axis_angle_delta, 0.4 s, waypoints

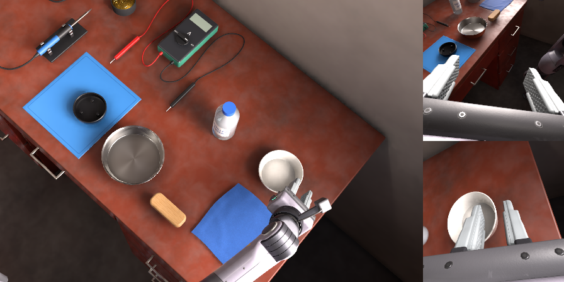R 330 -730 77, 64 -43 -64, -70 -67 -25, 29. L 425 88 255, -18 -87 -46, -92 31 -22, 94. Camera 40 -419 1238, 34 -9 -94, -6 -100 7

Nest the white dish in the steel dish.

right position: 1.8 -0.9 -2.8; rotation: -0.91 -0.29 -0.30 0.1
left position: 0.0 0.0 0.0
